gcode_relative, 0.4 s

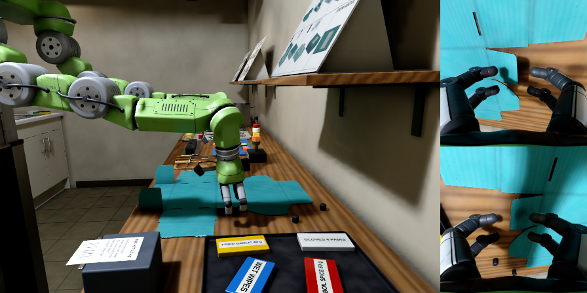R 683 -169 32, 8 17 -98, -10 98 16, 47, tips 18 -32 131, 18 32 131, -18 31 130, -18 -32 131. L 682 174 34, 8 -17 -98, 10 98 -16, 48, tips 18 32 131, 18 -32 131, -18 -32 131, -18 32 131. Base. Camera 650 -911 361, 0 98 -21, 100 -1 -3

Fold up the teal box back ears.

T1 G91 G1 X2.0 Y19.8 Z-24.8 A0.7 B-3.0 C-6.4 S47.1
T2 G91 G1 X3.3 Y-15.8 Z-23.7 A-0.6 B-2.9 C6.2 S47.7
